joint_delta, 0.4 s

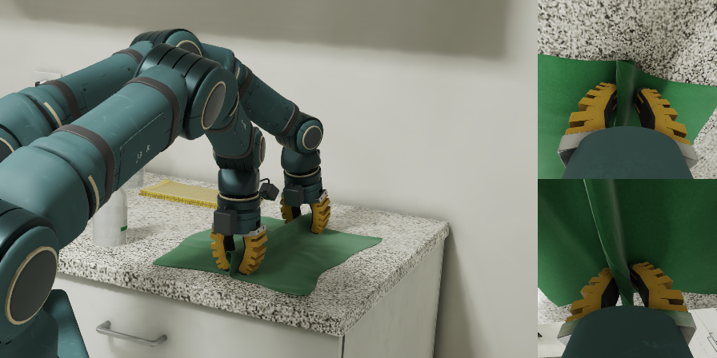R joints -49 81 2 54 -18 58 16, 473 351 893, 5 5 -100, 70 -71 0, 10. L joints 24 56 -10 55 -19 43 25, 672 547 896, 23 22 -95, 70 -71 0, 24. Torso joints 106. Camera 43 -948 1357, 33 91 -23, 94 -33 5

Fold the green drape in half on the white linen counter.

R501504500496500502499495 L501506499495500502500490
